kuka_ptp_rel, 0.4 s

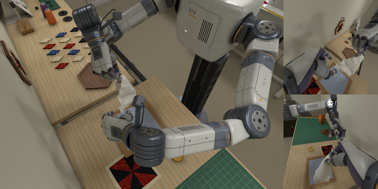R joints 63 19 -31 94 -102 96 -162, 536 -28 341, -32 29 -90, 67 74 0, 0, tips 15 41 126, 16 54 126, 7 45 63, -10 43 56, -22 42 51. L joints 76 28 -57 61 114 -80 6, 619 74 311, -56 -52 -65, -73 67 10, 26, tips 15 -18 124, 15 -75 126, 7 -44 74, -10 -40 66, -22 -39 59. Torso joints 739. Base. Camera 776 359 859, -39 -44 -81, -75 67 0

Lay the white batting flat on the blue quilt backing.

R: PTP_REL {A1 0.07, A2 -0.05, A3 0.02, A4 -0.45, A5 0.78, A6 0.29, A7 -1.11}
L: PTP_REL {A1 0.31, A2 -1.37, A3 -0.03, A4 -2.10, A5 0.24, A6 -0.94, A7 -1.02}
L: GRIP(26.2)
